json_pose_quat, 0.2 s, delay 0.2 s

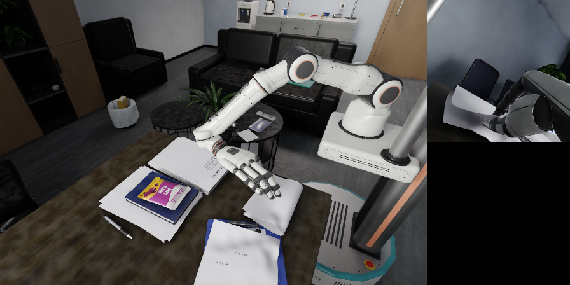R 315 473 804, -65 17 -74, -68 29 67, 40, tips 22 60 178, 24 79 179, 6 162 176, -19 160 169, -40 151 143. Camera 173 1021 1416, 42 -68 -60, -86 -51 -1
{"arm": {"position": [0.315, 0.473, 0.804], "rotation": [0.235, 0.529, -0.768, -0.275], "gripper": 0.040, "thumb": [0.022, 0.060, 0.178], "index": [0.024, 0.079, 0.179], "middle": [0.006, 0.162, 0.176], "ring": [-0.019, 0.160, 0.169], "little": [-0.040, 0.151, 0.143]}}

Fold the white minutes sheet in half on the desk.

{"arm": {"position": [0.309, 0.470, 0.794], "rotation": [0.229, 0.525, -0.773, -0.272], "gripper": 0.025, "thumb": [0.026, 0.100, 0.160], "index": [0.030, 0.042, 0.161], "middle": [0.006, 0.161, 0.176], "little": [-0.041, 0.153, 0.142]}}
